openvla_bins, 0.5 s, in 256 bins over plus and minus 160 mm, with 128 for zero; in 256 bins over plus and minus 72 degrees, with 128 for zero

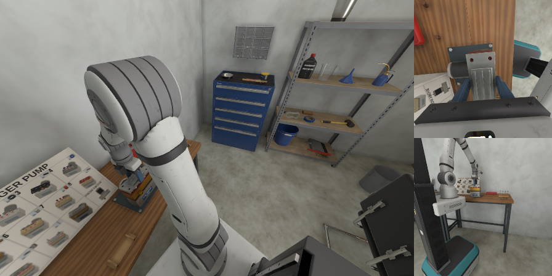R -326 177 626, 0 76 64, 94 22 -26, 56. Base. Head -51 40. Camera 1496, 0 -76 -64

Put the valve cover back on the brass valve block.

129 131 132 128 128 128 106 128 128 128 128 128
